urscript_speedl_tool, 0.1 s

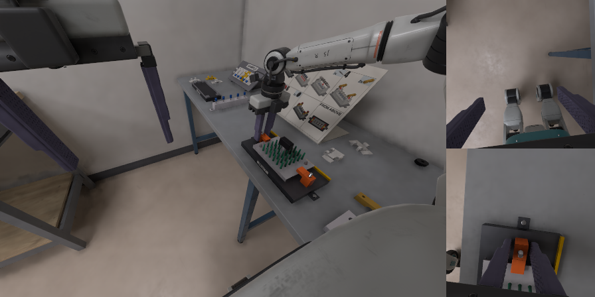R 152 361 463, 0 100 0, 90 0 44, 34. L -159 156 175, 0 100 0, 90 0 44, 128. Base. Head -26 43. Camera 405, 0 68 73, 100 0 0

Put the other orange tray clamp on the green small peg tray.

speedl(in_tool([-0.001, 0.000, -0.069, 0.00, 0.00, 0.00]), a=5) # right
rq_move(186) # right
speedl(in_tool([0.000, 0.000, 0.000, 0.00, 0.00, 0.00]), a=5) # left
rq_move(0) # left
set_base([0.000, 0.000, 0.00])
set_head([0.00, 0.00])
